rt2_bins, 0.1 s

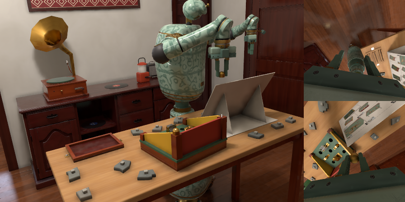R 408 -454 322, 0 1 -100, 82 57 0, 26. L 390 322 323, 0 0 -100, 37 -93 0, 62. Base. Camera 731 -1596 555, -50 82 -29, 86 51 -6

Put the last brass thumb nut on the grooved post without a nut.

0 133 113 130 128 128 152 255 128 128 128 128 128 128 111 128 128 128
